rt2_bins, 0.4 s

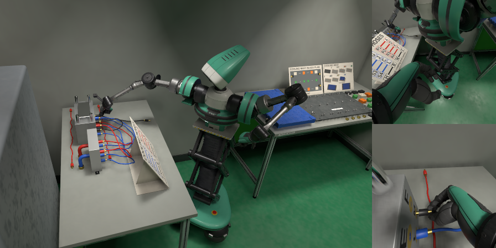R 189 -857 909, 25 -41 -88, -94 -30 -12, 4, tips 13 31 125, 24 47 124, 6 53 127, -10 41 61, -21 40 55. L 252 292 1143, -35 20 -92, 32 94 8, 29, tips 15 -25 124, 24 -69 125, 7 -68 125, -10 -40 66, -21 -39 60. Base. Camera 1541 467 2093, -76 -34 -56, -45 89 8

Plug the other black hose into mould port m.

0 134 124 128 128 128 128 255 128 128 128 128 128 128 128 128 128 128 128 128 128 128 128 128 128 128 128 128 128 177 128 128 128 128 128 128 128 128 128 128 128 128 128 128 128 128 128 128
